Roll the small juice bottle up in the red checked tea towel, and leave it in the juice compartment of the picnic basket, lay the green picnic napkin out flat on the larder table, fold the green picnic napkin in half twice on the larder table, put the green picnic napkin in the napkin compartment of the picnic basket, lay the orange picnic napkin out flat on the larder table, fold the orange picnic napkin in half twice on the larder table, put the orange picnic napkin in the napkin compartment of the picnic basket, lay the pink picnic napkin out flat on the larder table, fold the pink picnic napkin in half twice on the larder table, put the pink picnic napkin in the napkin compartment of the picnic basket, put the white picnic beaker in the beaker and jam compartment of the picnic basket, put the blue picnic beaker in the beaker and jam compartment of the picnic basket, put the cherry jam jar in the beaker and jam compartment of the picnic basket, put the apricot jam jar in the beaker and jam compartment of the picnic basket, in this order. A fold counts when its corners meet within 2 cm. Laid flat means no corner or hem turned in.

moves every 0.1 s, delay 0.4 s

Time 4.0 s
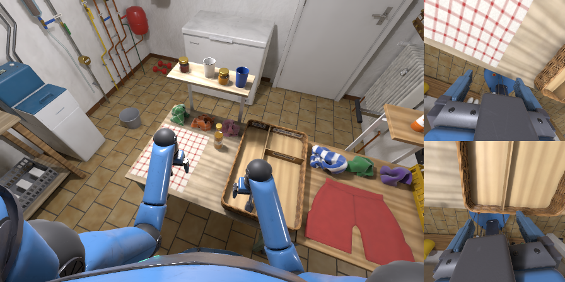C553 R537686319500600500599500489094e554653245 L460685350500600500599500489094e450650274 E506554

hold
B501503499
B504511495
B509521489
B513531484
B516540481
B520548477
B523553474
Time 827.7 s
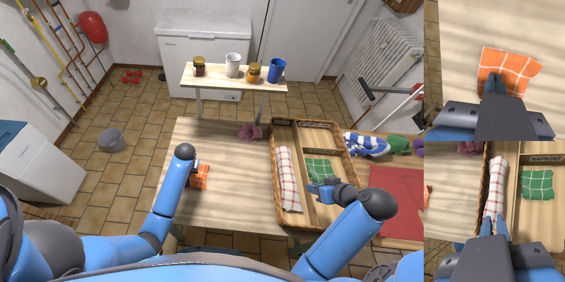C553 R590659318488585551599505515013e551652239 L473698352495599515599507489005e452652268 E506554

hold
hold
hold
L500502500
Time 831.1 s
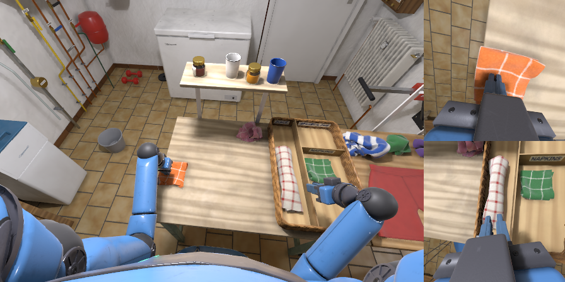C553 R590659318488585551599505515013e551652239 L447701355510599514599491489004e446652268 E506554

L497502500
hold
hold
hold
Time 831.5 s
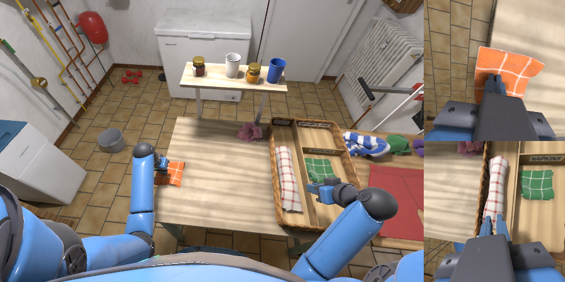C553 R590659318488585551599505515013e551652239 L444701355512598513599490489004e446652269 E506554

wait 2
L500500500
L500498500
L501494500
L501491500
L501492500
L500495500
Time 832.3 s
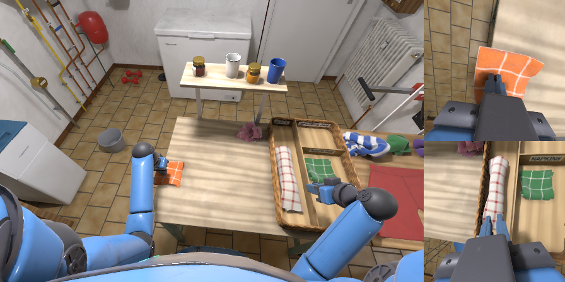C553 R590659318488585551599505515013e551652239 L443701355512599513599490489004e446652269 E506554

L500497500
L500498500
hold
hold
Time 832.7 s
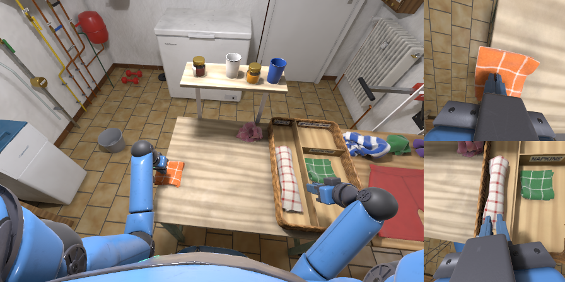C553 R590659318488585551599505515013e551652239 L443698355511599513599490489004e446652269 E506554

L499499500501500498534
L497497501501500496500
L493494502502500492500
L489491503503499488500
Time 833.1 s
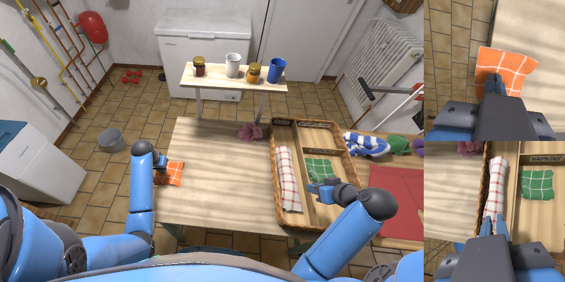C553 R591659318488585551599505515013e551652239 L443697355512599513599490489004e446651269 E506554

L487491502502499486500
L487493502502499484500
L487497500502498483500
L486501498502498483500
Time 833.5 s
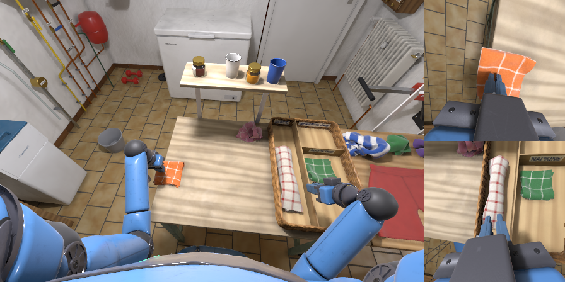C553 R590659318488585551599505515013e551652239 L441695356521597515598481489008e445651269 E506554

L485503497502498483500
L485502497501498483500
L486501497501498484500
L488502498501498485500
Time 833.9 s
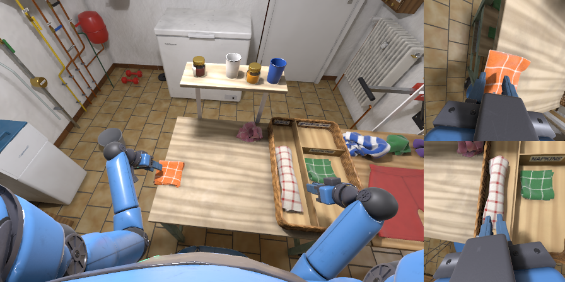C553 R591659318488585551599505515013e551652239 L435693356544588519590458490038e441651271 E506554

L491504499500499484500
L494506499499500483500
L497508500498501484500
L500510500498502484500
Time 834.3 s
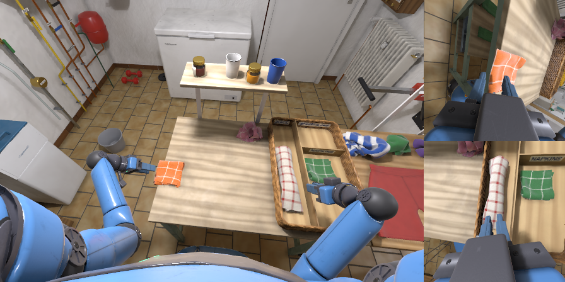C553 R591659318488585551599505515013e551652239 L429694355564574522576436492038e435650274 E506554

L502510500497502484500
L503509500497501485500
L504507500498501488500
L505504500498501492500
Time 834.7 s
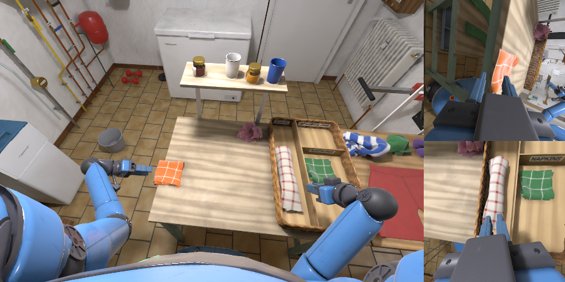C553 R591659318488585551599505515013e551652239 L427698355581555520557418493038e428647280 E506554

L508501500499501496500
L510499501
L511500501
L512500501
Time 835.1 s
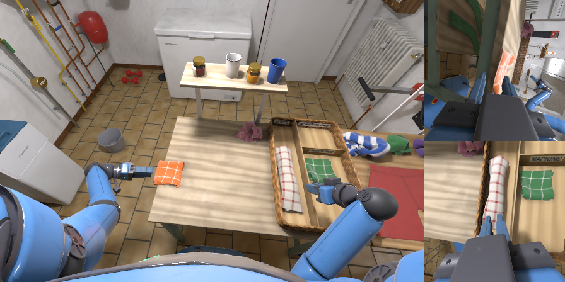C553 R591659318488585551599505515013e551652239 L428701355591538517539408495038e419641290 E506554

L512500501
L510500501
L509499502
L509499501
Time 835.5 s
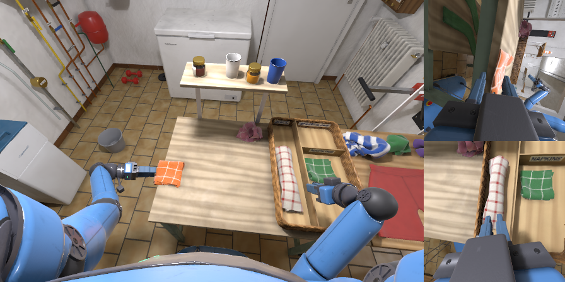C553 R590659318488585551599505515013e551652239 L433701355592536516537407495038e420641291 E506554

L507500500
L504500500
hold
hold
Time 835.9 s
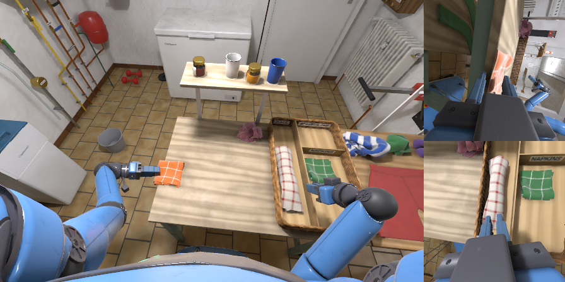C553 R591659318488585551599505515013e551652239 L438701356592536516537407495038e424643288 E506554

L500500500500500500495
hold
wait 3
L499499500500500500495
hold
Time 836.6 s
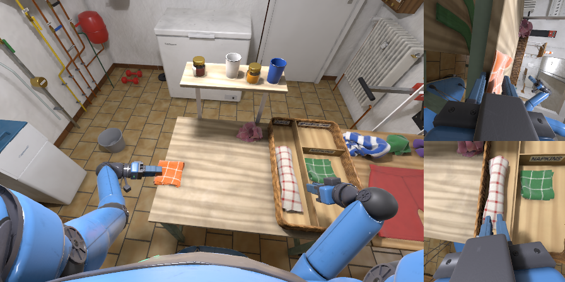C553 R591659318488585551599505515013e551652239 L439701356592536516537407495038e425643288 E506554

L500500500500500500495
hold
L500500500500500500495
hold
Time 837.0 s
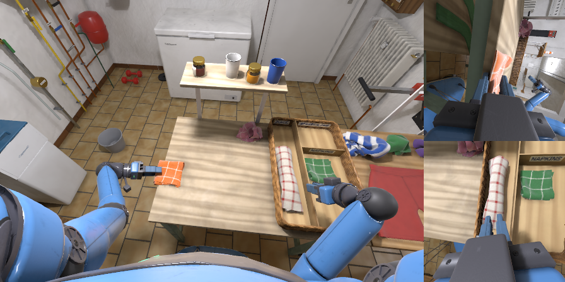C553 R591659318488585551599505515013e551652239 L439701356592536516537407495028e425643288 E506554

L500499500500500500495
hold
L501500500500500500496
hold
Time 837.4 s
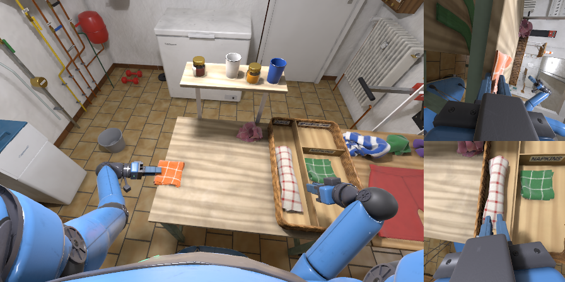C553 R591659318488585551599505515013e551652239 L439701356592536516537407495018e425643288 E506554

L501499499500500500497
hold
hold
hold
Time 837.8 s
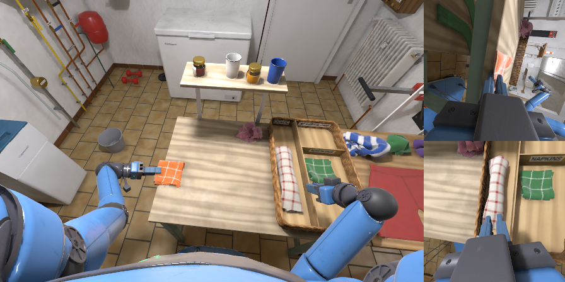C553 R591659318488585551599505515013e551652239 L439701356592536516537407496008e425643288 E506554

L501500500500500499497
L500499500
hold
L499499499500500501505
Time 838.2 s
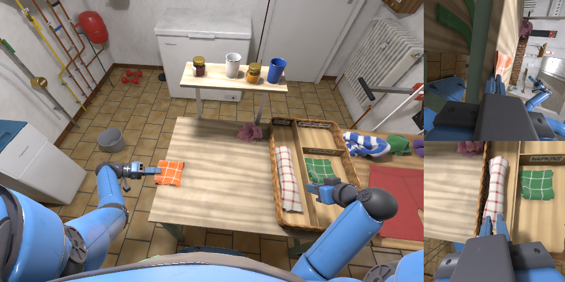C553 R591659318488585551599505515013e551652239 L439701356592536516537407495004e425643288 E506554

hold
L499499500
hold
hold
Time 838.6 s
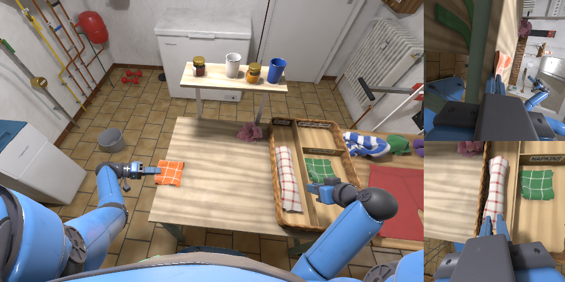C553 R590659318488585551599505515013e551652239 L439701356592535516537407495003e425643288 E506554

hold
hold
L500498500
L500495500500499502500
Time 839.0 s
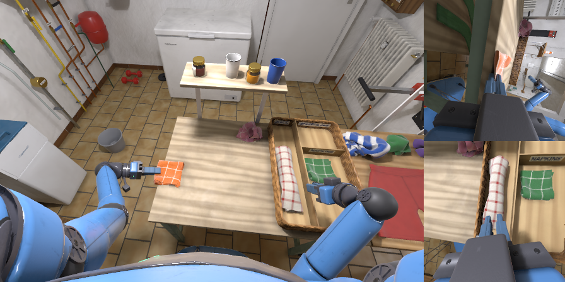C553 R591659318488585551599505515013e551652239 L438701356592536516537407495003e425643288 E506554

L501492500500499504500
L502488500501500506500
L502484500501500508500
L503482500501500508500
L504482499502499509500
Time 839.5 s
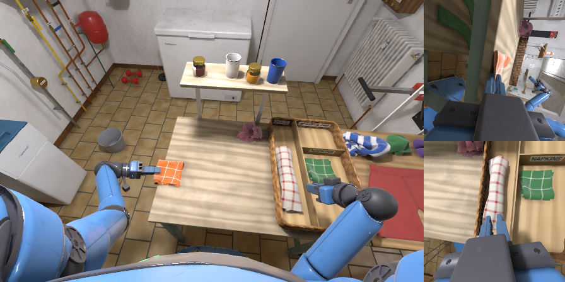C553 R591659318488585551599505515013e551652239 L438699356591538516539408496003e426644286 E506554

L505483499503498510500
L506483499503498511500
L507483499503498511500
L508483499503497511500
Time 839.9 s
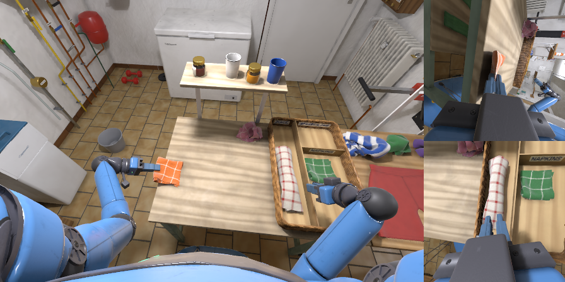C553 R590659318488585551599505515013e551652239 L439692356585549517550414494003e431647280 E506554

L508483500504497511500
L507483500504498510500
L507483501504498511500
L509483502504498512500
